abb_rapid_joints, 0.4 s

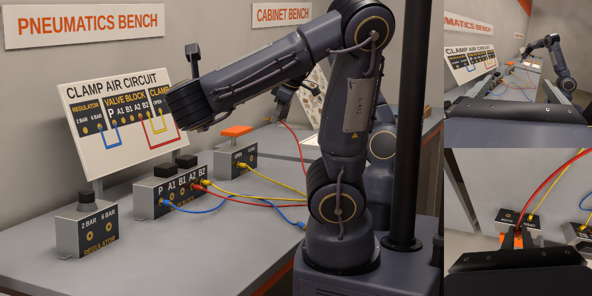R joints -2 33 -60 72 36 57 -75, 520 -542 205, 41 -6 -91, -22 96 -16, 15. L joints 23 -11 -19 113 59 103 66, 307 246 401, 33 -94 -7, -94 -33 5, 110. Torso joints 526. Base. Camera -309 1337 587, 47 -85 -23, -88 -48 0
T_ROB_R: MoveAbsJ [-2.1,32.9,-60.4,72.3,35.8,57.4,-74.9], vmax, fine, tool0;
T_ROB_R: g_MoveTo 14.9;
T_ROB_L: MoveAbsJ [22.9,-10.8,-19.0,112.6,59.3,103.0,66.4], vmax, fine, tool0;
T_ROB_L: g_MoveTo 110.0;
Set_torso [526.0];
Set_base [0.0,0.0,0.0];

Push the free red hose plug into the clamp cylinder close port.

T_ROB_R: MoveAbsJ [8.4,44.2,-56.0,68.0,45.1,48.4,-74.5], vmax, fine, tool0;
T_ROB_R: g_MoveTo 0.0;
T_ROB_L: MoveAbsJ [22.9,-10.8,-19.1,112.6,59.3,103.0,66.4], vmax, fine, tool0;
Set_base [0.1,0.0,0.0];
